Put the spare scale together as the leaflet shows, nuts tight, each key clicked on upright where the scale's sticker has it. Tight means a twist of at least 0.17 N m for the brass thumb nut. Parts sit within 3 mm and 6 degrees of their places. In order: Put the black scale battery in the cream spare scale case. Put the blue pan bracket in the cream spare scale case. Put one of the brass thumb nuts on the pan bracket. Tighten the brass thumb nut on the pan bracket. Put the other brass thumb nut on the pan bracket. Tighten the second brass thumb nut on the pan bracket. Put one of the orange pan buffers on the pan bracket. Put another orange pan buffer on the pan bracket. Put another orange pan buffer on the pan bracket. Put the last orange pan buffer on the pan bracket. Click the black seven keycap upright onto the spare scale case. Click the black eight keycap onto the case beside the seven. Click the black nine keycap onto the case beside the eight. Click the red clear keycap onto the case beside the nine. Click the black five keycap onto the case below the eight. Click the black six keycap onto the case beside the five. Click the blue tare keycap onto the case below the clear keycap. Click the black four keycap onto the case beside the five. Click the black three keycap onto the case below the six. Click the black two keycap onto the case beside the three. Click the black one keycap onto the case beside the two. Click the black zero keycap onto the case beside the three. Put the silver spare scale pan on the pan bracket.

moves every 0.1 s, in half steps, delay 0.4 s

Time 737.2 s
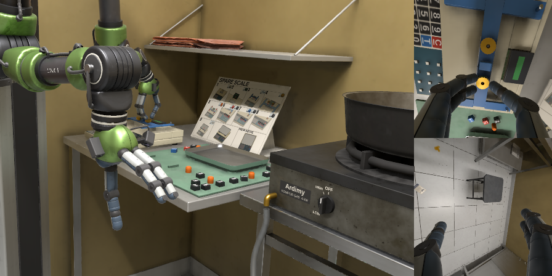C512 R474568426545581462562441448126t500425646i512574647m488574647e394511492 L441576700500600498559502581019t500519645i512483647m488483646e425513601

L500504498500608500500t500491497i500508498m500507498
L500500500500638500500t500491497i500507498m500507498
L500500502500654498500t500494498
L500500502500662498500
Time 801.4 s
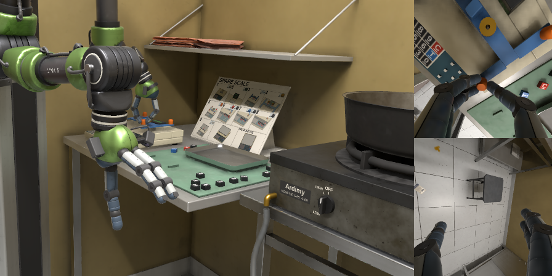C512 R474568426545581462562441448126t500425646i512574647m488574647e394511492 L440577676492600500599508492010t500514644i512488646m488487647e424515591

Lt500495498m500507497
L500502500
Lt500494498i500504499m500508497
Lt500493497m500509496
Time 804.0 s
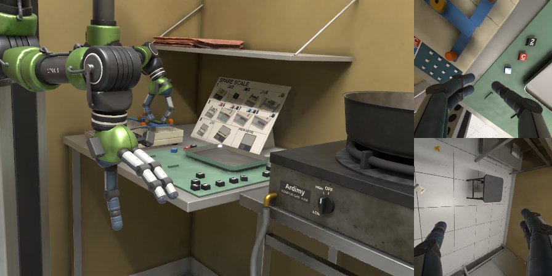C512 R474568426545581462562441448126t500425646i512574647m488574647e394511492 L460571656492600502593508465029t500524646i512477647m488477646e421514577

L629520357495558493500
L627520357495558495500
L625522358495558495500
L623526356495556495500
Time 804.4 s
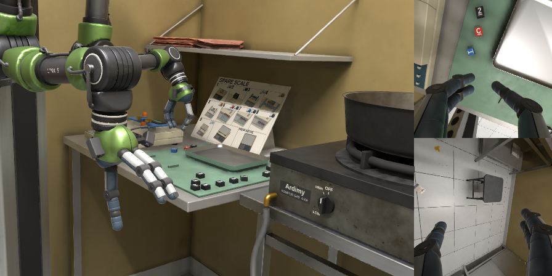C512 R474568426545581462562441448126t500425646i512574647m488574647e394511492 L478574638494600503581507442029t500524646i512477647m488477646e417514575

L625530354495556495500
L625534354494556497500
L624536362494554497500
L614536379494548497500
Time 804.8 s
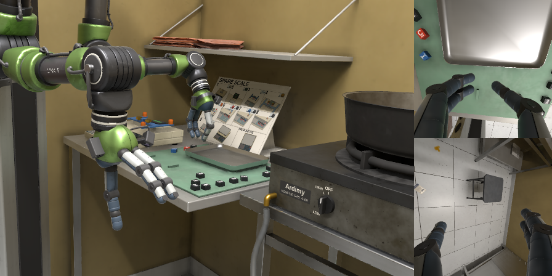C512 R474568426545581462562441448126t500425646i512574647m488574647e394511492 L500577613497600503557504418029t500524646i512477647m488477646e419515582

L591534404494538497500
L565530430496528498500
L540526455
L523520475498510498500
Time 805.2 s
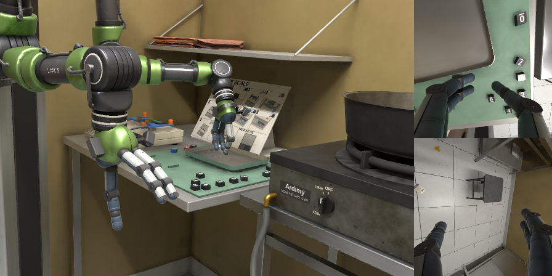C512 R474568426545581462562441448126t500425646i512574647m488574647e394511492 L519583592498600502531502405029t500524646i512477647m488477646e434514587

L511516489
L506514497
L502510498
L500508498
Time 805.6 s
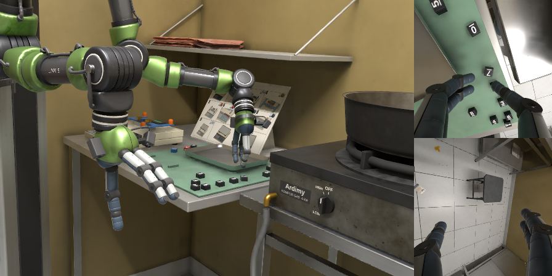C512 R475568426545581462562441448126t500425646i512574647m488574647e394511492 L530587581499600501517501402029t500524646i512477647m488477646e443513588

hold
hold
hold
hold
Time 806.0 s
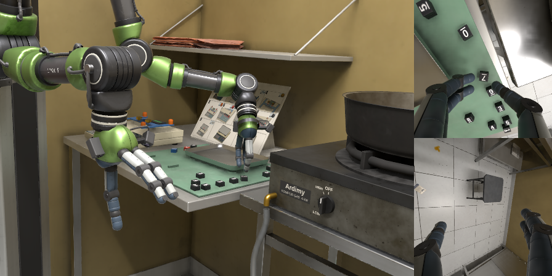C512 R474568426545581462562441448126t500425646i512574647m488574647e394511493 L531590580500600500515500401029t500524646i512477647m488477646e445512588

hold
hold
L498500502
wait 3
L498516500500502500500
L498530500498504500500
L498538500
L500532500500504500500
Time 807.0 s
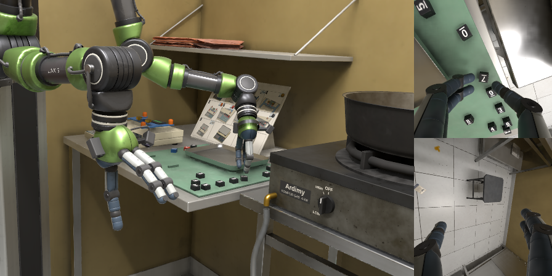C512 R474568426545581462562441448126t500425646i512574647m488574647e394511492 L531591580500600500515500401029t500524646i512477647m488477646e445512588

L500522500500502500500
L500514500
L498510500
Lt500496500i500505500m500504500
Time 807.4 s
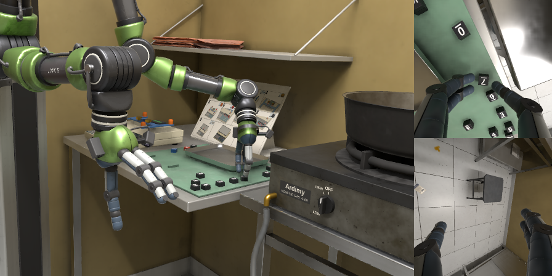C512 R474568426545581462562441448126t500425646i512574647m488574647e394511492 L531595580500600500514500401029t500524646i512477647m488477646e447512588

Lt500495500m500505500
Lt500495500i500506500
L498500500t500495500i500506500m500505500
Lt500495500i500505500m500505500
